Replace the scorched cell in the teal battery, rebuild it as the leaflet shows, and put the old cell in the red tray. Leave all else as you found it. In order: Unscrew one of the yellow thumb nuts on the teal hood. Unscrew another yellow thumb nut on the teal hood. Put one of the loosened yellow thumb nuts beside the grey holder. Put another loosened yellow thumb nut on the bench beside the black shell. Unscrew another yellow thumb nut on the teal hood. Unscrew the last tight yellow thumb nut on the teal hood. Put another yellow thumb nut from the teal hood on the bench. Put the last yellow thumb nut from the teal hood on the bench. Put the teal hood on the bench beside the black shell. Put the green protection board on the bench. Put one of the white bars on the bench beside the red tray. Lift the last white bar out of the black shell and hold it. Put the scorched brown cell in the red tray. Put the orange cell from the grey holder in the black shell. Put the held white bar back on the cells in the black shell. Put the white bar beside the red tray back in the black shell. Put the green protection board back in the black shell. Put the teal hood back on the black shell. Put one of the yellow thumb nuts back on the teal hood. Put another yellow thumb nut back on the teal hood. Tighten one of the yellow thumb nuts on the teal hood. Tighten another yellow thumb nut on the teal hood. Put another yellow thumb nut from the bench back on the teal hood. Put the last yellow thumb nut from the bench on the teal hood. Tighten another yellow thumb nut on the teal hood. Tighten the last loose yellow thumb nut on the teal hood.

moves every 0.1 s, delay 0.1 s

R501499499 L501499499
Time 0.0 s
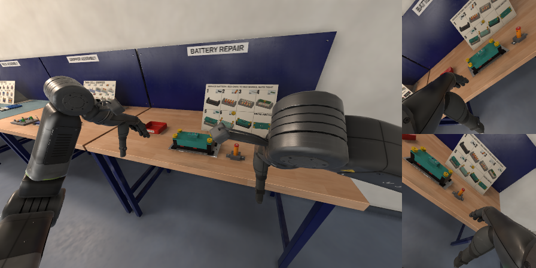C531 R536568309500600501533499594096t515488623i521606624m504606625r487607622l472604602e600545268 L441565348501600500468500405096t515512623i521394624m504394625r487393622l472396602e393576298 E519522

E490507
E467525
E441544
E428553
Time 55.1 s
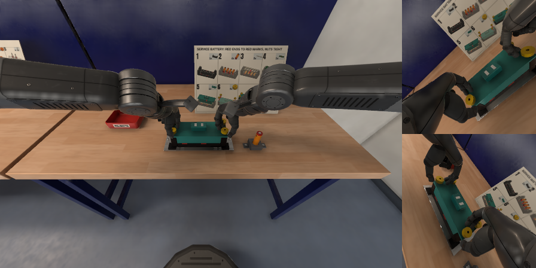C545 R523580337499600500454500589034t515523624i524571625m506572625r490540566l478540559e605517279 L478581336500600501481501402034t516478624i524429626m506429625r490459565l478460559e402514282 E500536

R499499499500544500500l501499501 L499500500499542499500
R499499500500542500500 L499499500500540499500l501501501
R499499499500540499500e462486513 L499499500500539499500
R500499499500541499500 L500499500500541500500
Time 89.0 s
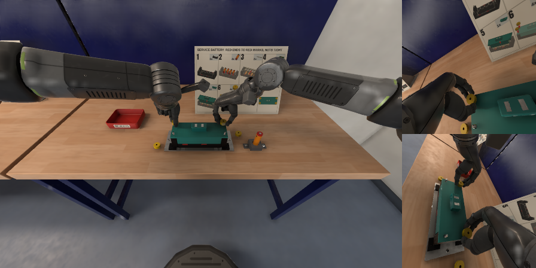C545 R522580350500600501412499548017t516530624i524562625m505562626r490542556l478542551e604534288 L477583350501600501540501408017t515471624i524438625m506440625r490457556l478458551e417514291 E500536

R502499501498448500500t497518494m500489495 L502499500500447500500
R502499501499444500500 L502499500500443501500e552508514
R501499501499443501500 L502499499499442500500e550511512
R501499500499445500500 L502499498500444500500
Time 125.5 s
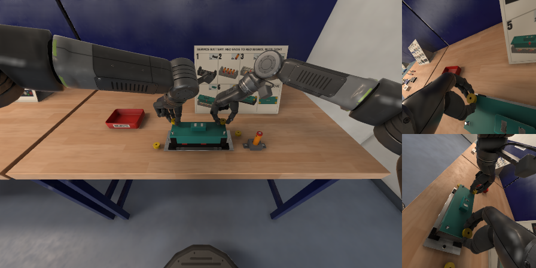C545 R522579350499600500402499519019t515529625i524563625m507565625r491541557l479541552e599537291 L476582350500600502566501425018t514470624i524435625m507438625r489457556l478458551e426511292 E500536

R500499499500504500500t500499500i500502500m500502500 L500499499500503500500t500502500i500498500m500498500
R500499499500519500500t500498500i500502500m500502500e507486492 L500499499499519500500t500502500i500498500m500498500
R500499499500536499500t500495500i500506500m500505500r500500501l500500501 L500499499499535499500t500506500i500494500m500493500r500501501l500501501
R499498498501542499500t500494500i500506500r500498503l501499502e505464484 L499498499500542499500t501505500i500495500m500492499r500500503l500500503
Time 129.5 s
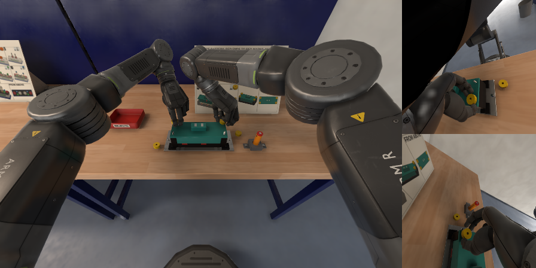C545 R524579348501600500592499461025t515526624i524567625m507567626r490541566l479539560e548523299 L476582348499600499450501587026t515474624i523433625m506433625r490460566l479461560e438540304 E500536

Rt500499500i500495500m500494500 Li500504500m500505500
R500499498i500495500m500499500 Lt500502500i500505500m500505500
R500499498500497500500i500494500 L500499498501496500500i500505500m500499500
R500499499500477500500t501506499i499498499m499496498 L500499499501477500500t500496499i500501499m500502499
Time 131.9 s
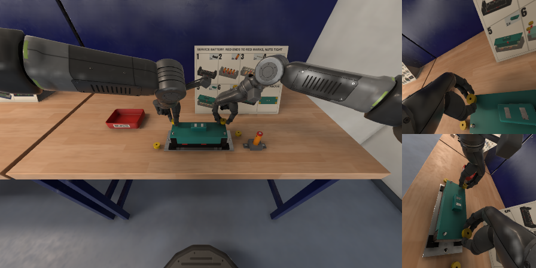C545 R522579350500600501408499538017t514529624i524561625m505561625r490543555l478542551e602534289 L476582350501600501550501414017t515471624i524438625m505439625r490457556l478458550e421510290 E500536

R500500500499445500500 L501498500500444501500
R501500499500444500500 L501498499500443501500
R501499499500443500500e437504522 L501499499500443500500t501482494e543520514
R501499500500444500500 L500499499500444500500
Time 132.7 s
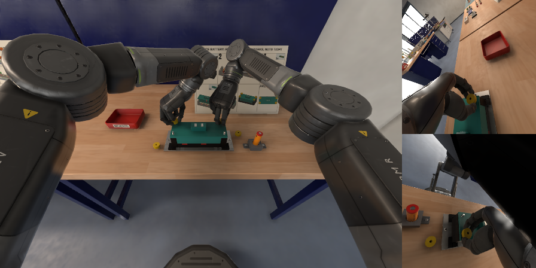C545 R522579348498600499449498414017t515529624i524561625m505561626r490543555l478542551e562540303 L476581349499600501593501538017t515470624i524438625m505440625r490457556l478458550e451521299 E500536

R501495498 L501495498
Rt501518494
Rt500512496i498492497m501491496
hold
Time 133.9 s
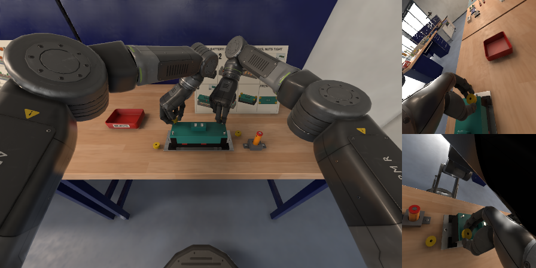C545 R522577348499600499448499414018t513528624i523560625m507561626r490543555l478542551e561538303 L476580349499600501593501537017t515470624i524438625m505440625r490457556l478458550e451521299 E500536

R513486508501539500500t503516496i499493498m499491496 L486485499500539500500e471472487
R520490515500548500500t503518495i499492497m499490495 L478489498500548501500e454473483
R524494521500553500500t503520494i499491497m499489495e550495485 L472494498500553500500t500482494i498510496e442480482
R523498523500553500500t503521494i498490497e547494482 L471500499500553500500e437489480
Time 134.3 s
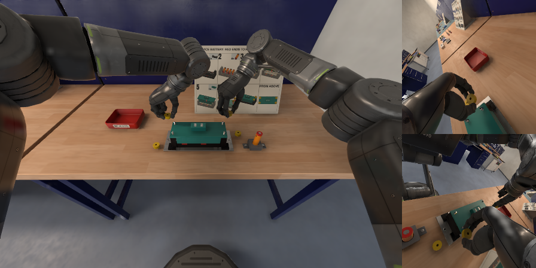C545 R528573354500600499409499458017t514528624i524560625m506561625r490543555l478542551e578536300 L469575350499600502597501478017t515470624i524438625m505440625r490457556l478458550e438511294 E500536

R522504522501553501500i498491497e545495480 L473509499500553500500e436500479
R521511520501553501500m500489495e540495478 L478516498500552500500e438510479
R518518516501553500500e533492479 L486521497500551500500e445518482
R513523512501551500500e522487482 L492523498500550500500e452524484
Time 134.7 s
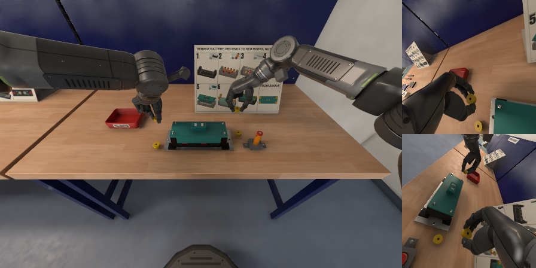C545 R538576364499600500406499533017t514528624i524560625m506561625r490543555l478542551e597533291 L460580350500600501554501416017t514470624i524438625m505439625r490457556l478458550e412509285 E500536

R506524507501545501500e511483487 L495523499500545500500e461526487
R501523503501538501500 L497521500500538500500e470525490
R499522501501536500500 L498521501500535500500e478522493
R499523499501530500500e487483501 L499523501500529499500e484519496
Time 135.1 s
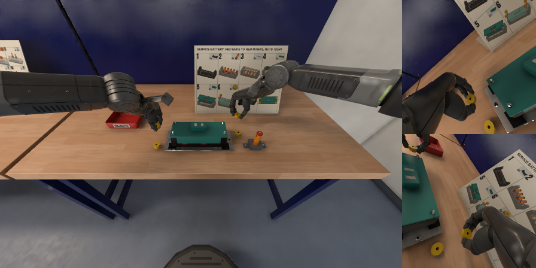C545 R541587368499600500444499583017t514528624i524560625m507561625r490543555l478542551e602526286 L458589349500600501494501400017t514470624i524438625m505439625r490457556l478458550e395519279 E500536

R500523498501522500500e492497504 L499525500500521499500
R501520498500512500500t502518495i498492497m499490496e497507505 L500521500499511500500
R501513498500505500500t502514496i498494498m499492497e500509504 L501512500t503481494
R501506498 L501505499
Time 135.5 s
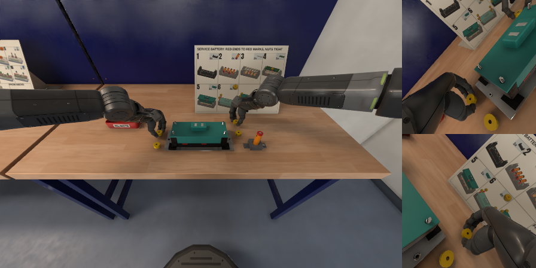C545 R541595367499600501468499595017t514528624i524560625m506561625r490543555l478542551e599523286 L458598350501600500468500405017t514470624i524438625m505439625r490457556l478458550e390526278 E500536

hold
Ri499493498
L500500499
hold
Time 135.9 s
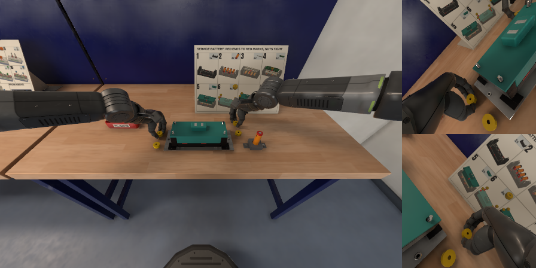C545 R541596367499600501468499595017t515528624i524561625m506561625r490543555l478542551e600524287 L458599349501600500468500405017t514470624i524438625m505440625r490457556l478458550e390526279 E500536

hold
hold
R499499500
hold
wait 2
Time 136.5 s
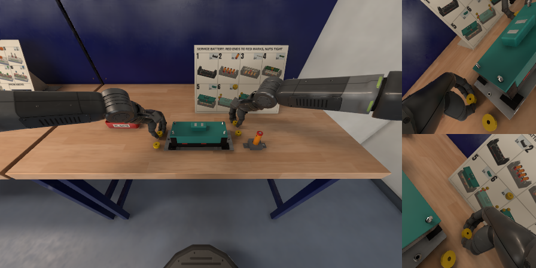C545 R541597367499600501468499595017t515528624i524560625m506561625r490543555l478542551e599524287 L458599350501600500468500405017t514471624i524438625m505440625r490457556l478458550e390526279 E500536

Rt500508498i499496499m500495498 Lt501489497i499505499m500505498
R501500499t500501500i500499500m500499500e502507502 Lt500499500i500501500m500501500
Rt500499500i500501500m500501500e505510501 Lt500501500i500499500m500499500
Rt500499500i500502500m500502500 Lt500502500i500499500m500498500
Rt500498500i500503500m500502500 Lt500502500i500498500m500498500
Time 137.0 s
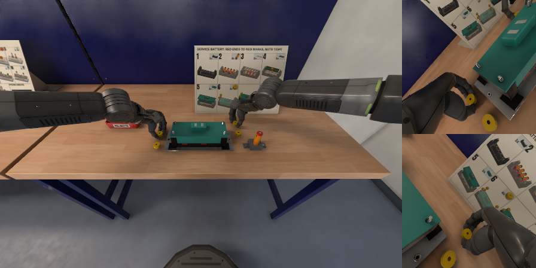C545 R541597368499600501468499595020t514526624i524561626m506562626r490543555l478542551e600526287 L458599350501600500468500405020t514472624i524437625m505439625r490457556l478458550e390526279 E500536

R500498499t500498500i500503500m500503500 L501499498t500502500i500497500m500497500
R500493499t500493500i500509500m500510500r500499502l500499501 L501493498t500505500i500493500m500491500r500501502l500501501
R500486499t501492500i500511500m500512500r500498506l501498505 L500485498t501504500r500502506l501502505
R500479499500502500500t501494500r500498504l500499504 L499477498501498500500m501494500r500501505l500502504
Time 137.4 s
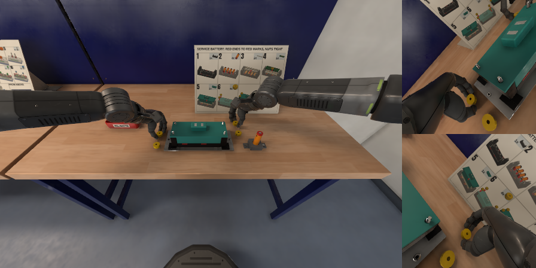C545 R541595367499600501468499595031t514522624i524568626m506568626r490543556l478541551e601526287 L459598349501600500468500405029t514476624i524432625m505432625r490458557l478459551e390526279 E500536

R500473498500503500500r500497504l501498504 L499471498500496500500r500501503l501502506
R499464498500505500500r500498504l501498503 L497460498500493500500r501502504
R497459496500507500500l501499503 L494452497500491500500l501500504e501481490
R485460490500508500500 L484456489500490500500r500501503l501500502e493482481
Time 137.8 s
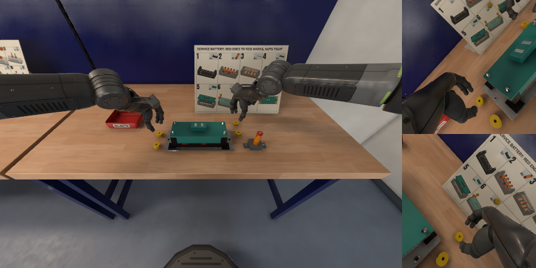C545 R541583367499600501474499597042t515518624i524575626m506575626r490539563l479538557e601522285 L457584349501600500475500403034t515478624i524429625m506429625r490460563l478461557e390522276 E500536

R471467483500508500500t500501500r500500502l500500501 L473467479500490500500r500500502l500500502e484489473
R460481478500508499500l500500501 L464481472500490500500l500500501
R456492475500508499500l500500501e471480504 L461490469500491500500r500499501
R456498475500508500500r500501501e468482505 L462494469500491500500
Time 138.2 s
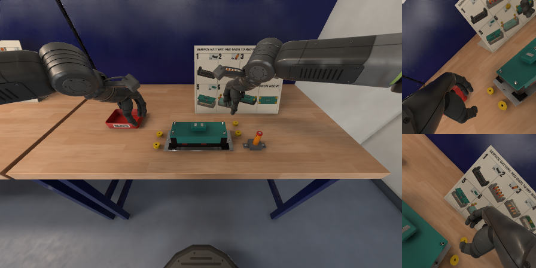C545 R528572360500600501486499599042t515518624i524575626m506575626r490539565l478538559e594513284 L445572340501600501490501400034t515478624i524429625m506429625r490461565l479461560e383517265 E500536

R457499475500508500500r500501501e466484505 L468495472499491500500e476521472
R459499475500508500500e465486505 L481497482499494500500e486517485
R462501475500507500500e467489504
R467505479500505500500e470493504 L501499499500500501500
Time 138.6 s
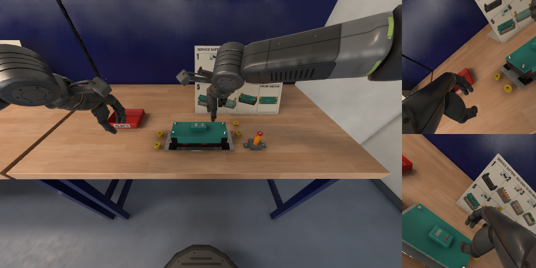C545 R510572350500600502497498600041t515519624i524575626m506575626r490540566l478539559e581506287 L434571331502600501500501400034t515478624i524429625m506429625r490460566l479461560e374525254 E500536

R473509483499503500500e475501507
R484511489e488509509
R494513495e497512509 L501498499
R500512498e501509506
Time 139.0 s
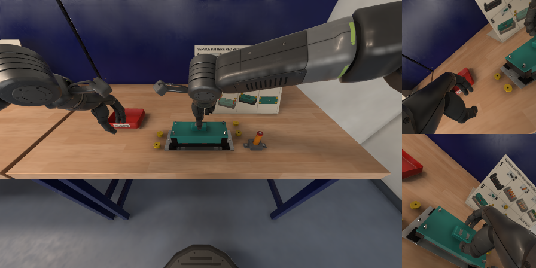C545 R501576344500600501501499600041t515519624i524575626m506575626r490540566l478539559e571505289 L435571331501600500500500400034t515478624i524429625m506429625r490460566l479461560e374525254 E500536

R501510499e500506504
R502506499e500503502
Re500503502
R501499499
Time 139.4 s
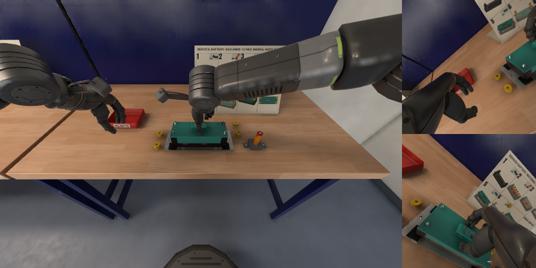C545 R501580344500600501501499600041t515519624i524575626m506575626r490540566l478539559e571508291 L434571331501600500500500400034t515478624i524429625m506429625r490460566l479461560e374525254 E500536

hold
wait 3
L502498500
hold
R502499499
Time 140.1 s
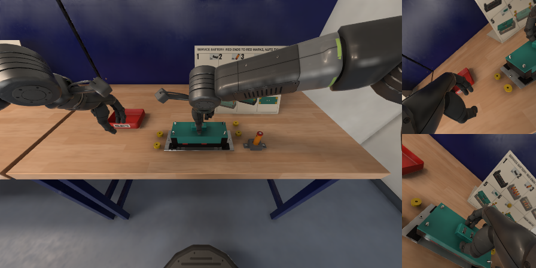C545 R501580344500600501501499600041t515519624i524575626m506575626r490540566l478539559e571508291 L435571331501600500500500400034t515478624i524429625m506429625r490460566l479461560e374525254 E500536

hold
hold
Rt500505500i500494500m500494500
hold
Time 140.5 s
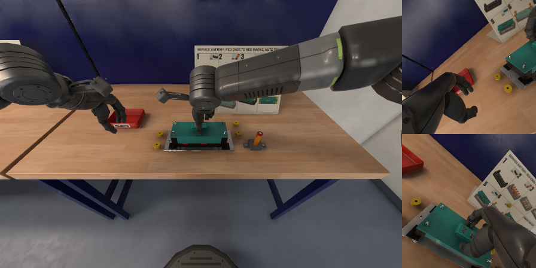C545 R501580344500600501501499600041t515519624i524575626m506575626r490540566l478539559e571508291 L435571332501600500500500400034t515478624i524429625m506429625r490460566l479461560e374525254 E500536

Rt500505500i500494500m500494500
Rt500504500i500494500m500494500
Rt500504500i500494500m500494500
Rt500504500i500494500m500494500
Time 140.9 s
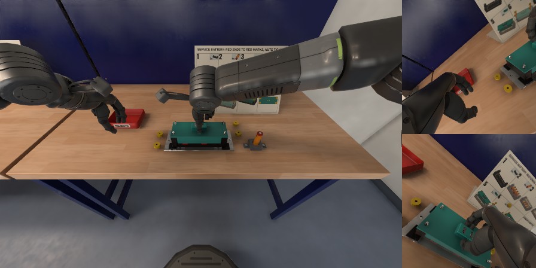C545 R501580344500600501501499600028t515525624i524567626m506567626r490540566l478539559e571508291 L435571332501600500500500400034t515478624i524429625m506429625r490460566l479461560e374525254 E500536

Rt499500500i500498499m500498499
Rt500511497i499494498m500495497r500500499
Rt502522493i498489496m500490495r500500497l501501498
Rt503529490i497485495m500486494
R501496498r500500497l501501497
R501492498i498485495r500500497
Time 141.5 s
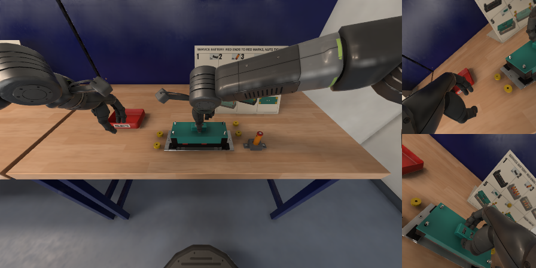C545 R501580344500600501501499600023t515527624i524565625m506565625r490540564l479539558e571508291 L435571331501600500500500400034t515478624i524429625m506429625r490460566l479461560e374525254 E500536

R501489498l500500498
R500487499r500500497l500500498
R500483499
R500478500r500501497l500501498
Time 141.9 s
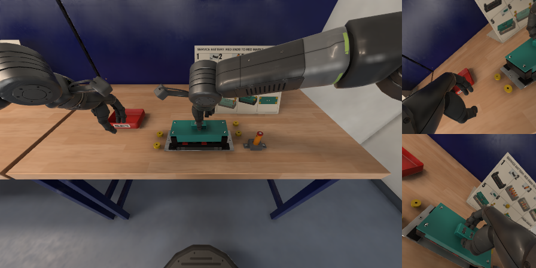C545 R501577344500600501501499600022t515527624i524564625m507565625r490540561l479540555e572507290 L435571331501600500500500400034t515478624i524429625m506429625r490460566l479461560e374525254 E500536

R501473500e501490493
R502475499r500501498l500501498e502491493
R501483498e499493495
Rr500501498l500501498e499498499
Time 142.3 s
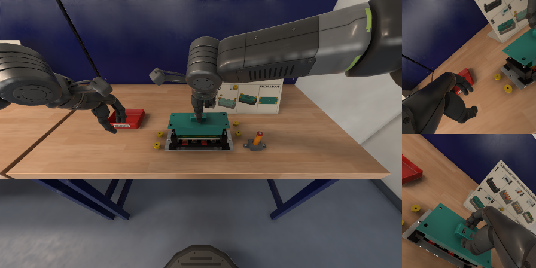C545 R501568344500600501501499600022t515527624i524564625m507565625r490541558l478541553e572504288 L435571332501600500500500400034t515478624i524429625m506429625r490460566l479461560e374525254 E500536

hold
hold
R502498515r499502499
R502498531
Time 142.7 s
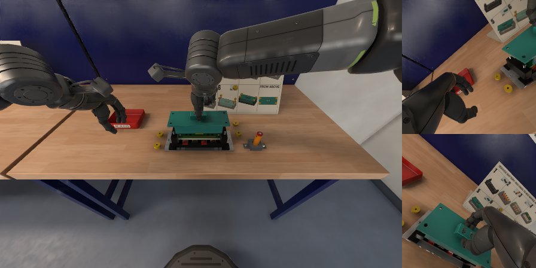C545 R501567344500600501501499600022t515527624i524564625m507565625r490542556l478542551e572503287 L435571332501600500500500400034t515478624i524429625m506429625r490460566l479461560e374525254 E500536

R502498541 L501499499
R502498545e485517513
R502506542501500501500e484518513
R501518536e485522514
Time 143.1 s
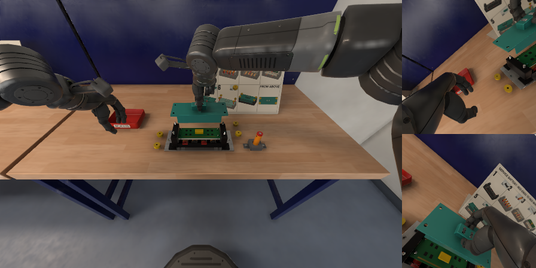C545 R501566360500600500501500600022t515527624i524564625m507564625r489543556l478542551e568510292 L435571331501600500500500400034t515478624i524429625m506429625r490460566l479461560e374525254 E500536

R500531521e489522513
R500539506e495519510
R501535498e498512506
R501525496
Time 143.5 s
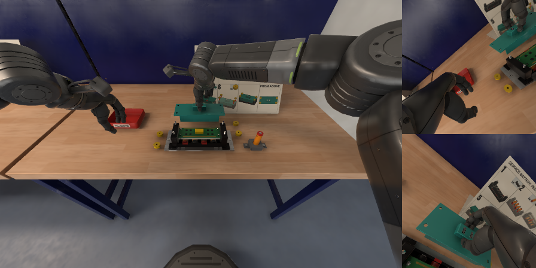C545 R501578370500600500501500600022t515527624i524564625m507564625r489543556l478542551e564518297 L435571331501600500500500400034t515478624i524429625m506429625r490460566l479461560e374525253 E500536

R501515497500501500500
R501511498500501500500
R501504499
hold
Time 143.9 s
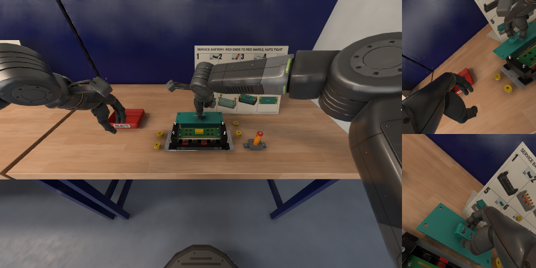C545 R501587370500600501502499600022t515527624i524564625m507564625r489543556l478542551e564521298 L435571331501600500500500400034t515478624i524429625m506429625r490460566l479461560e374525254 E500536

Rt504528490
hold
R501499499t503521493i498489496m499490496
Rt501507498i499496499m500496499
Rt500499500i500501500m500501500
Rt500499500i500501500
Rt500499500i500502500m500502500
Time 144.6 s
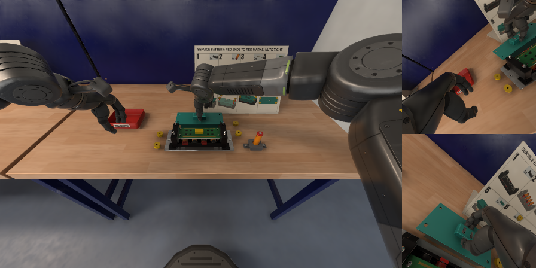C545 R501588370500600501502499600024t516526624i524565625m507565625r489543556l478542551e564521298 L435571331501600500500500400034t515478624i524429625m506429625r490460566l479461560e374525254 E500536

R502499499t500498500i500502500m500502500
R502498500t500496500i500505500m500505500r500499501l500499501
R501494500
R501488499t500499500r500498506l501498505
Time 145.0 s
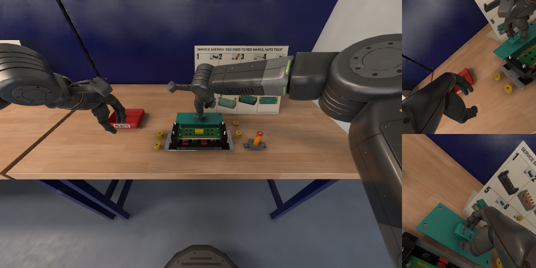C545 R501587370500600501502499600032t515522624i524569625m507569625r490543556l478541551e564521298 L435571331501600500500500400034t515478624i524429625m506429625r490460566l479461560e374525254 E500536

R501480497r500499504l501499503
R501474495r500498507l501499506
R500471484m499500500
R499471472500499500500i499500500r500499505l501499504e507477488
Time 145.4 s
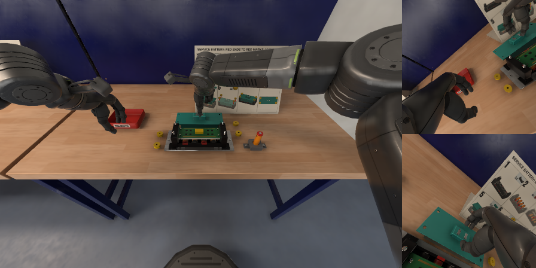C545 R501579368500600501502499600034t515522624i524571625m507571625r490540562l478540557e565518297 L435571331501600500500500400034t515478624i524429625m506429625r490460566l479461560e374525254 E500536

R499480460r500500502l500500502e511475485
R500493453
R501505455r500500501
R502512462
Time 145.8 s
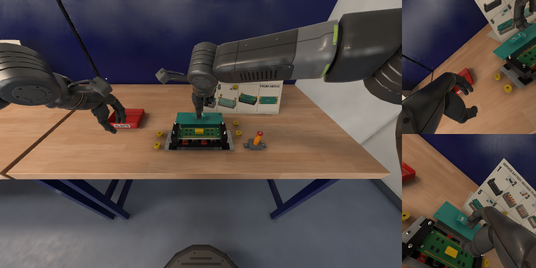C545 R500573351500600502501498600034t516522624i523571625m506571625r490540566l478539559e570509292 L435571331501600500500500400034t515478624i524429625m506429625r490460566l479461560e374525254 E500536

R502517477
R501519490e498504503
R500517497e496505504
R500513499e496505504
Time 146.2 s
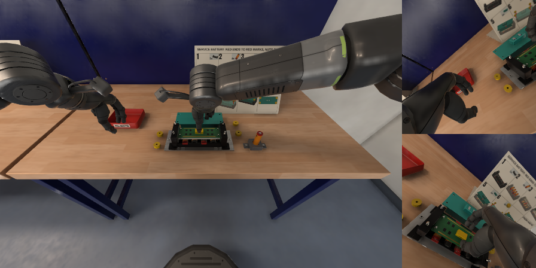C545 R501580343500600501501499600034t515522624i523571625m506571625r490540566l478539559e572508291 L435571331501600500500500400034t515478624i524429625m506429625r490460566l479461560e374525254 E500536

R501511499e498504503
R502510499
R502506499
hold
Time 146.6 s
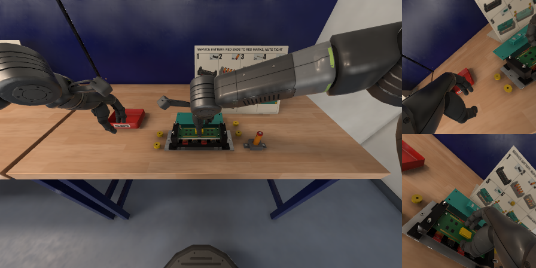C545 R501585343500600501501499600034t515522624i523571625m506571625r490540566l478539559e571510292 L435571331501600500500500400034t515478624i524429625m506429625r490460566l479461560e374525254 E500536

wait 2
Rt499505500i500495500m500495500
hold
Ri500495500m500495500
Rt500504500i500495500m500495500
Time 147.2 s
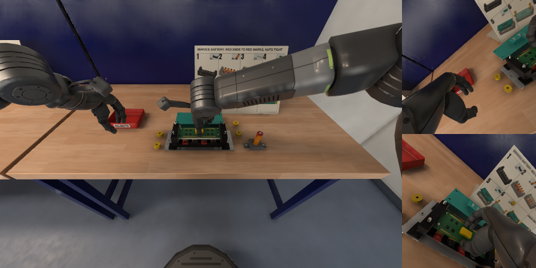C545 R501585343500600501501499600027t515525624i523568625m506568625r490540566l478539559e571510292 L435571331501600500500500400034t515478624i524429625m506429625r490460566l479461560e374525254 E500536

R501499500t500504500i500495500m500495500
Rt500504500i500495500m500495500
Rt500504500i500495500m500495500
R500499500t500504500i500495500m500495500
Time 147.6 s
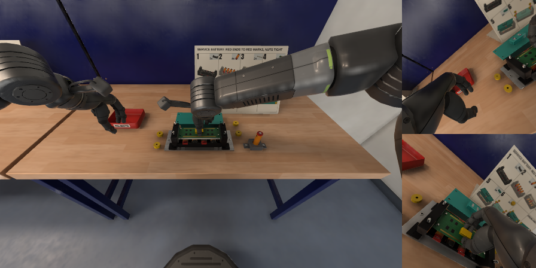C545 R501585344500600501501499600017t515530624i523562626m506562625r490540566l478539559e571510292 L435571331501600500500500400034t515478624i524429625m506429625r490460566l479461560e374525254 E500536

Rt500504500i500498500m500499500
R501499499t501504499i500498499m500498499
R502496498t501512496i499495498m500495497r500501498l501500498
R502492498t502518493i498491496m500491495r500500497
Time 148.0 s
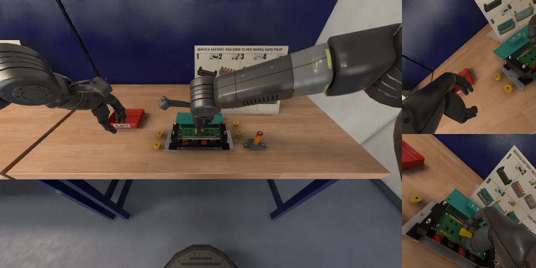C545 R501585344500600501501499600013t515531625i524560626m506560626r490540566l478539559e571510292 L435571331501600500500500400034t515478624i524429625m506429625r490460566l479461560e374525254 E500536

R501487499t502519493i498489496m500490495l501500497
R501484499r500500497
R501477499m499490496r500500497l501500498
R501473499l501500498
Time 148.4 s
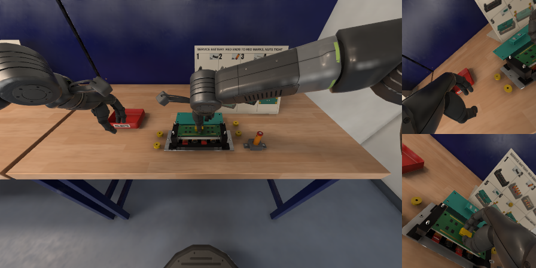C545 R501581344500600501501499600011t515533624i523559625m507559625r490540563l479539557e572509291 L435571331501600500500500400034t515478624i524429625m506429625r490460566l479461560e374525254 E500536

R501481499r500500497l500500498
R501492499
Rr500501497l500500498
hold
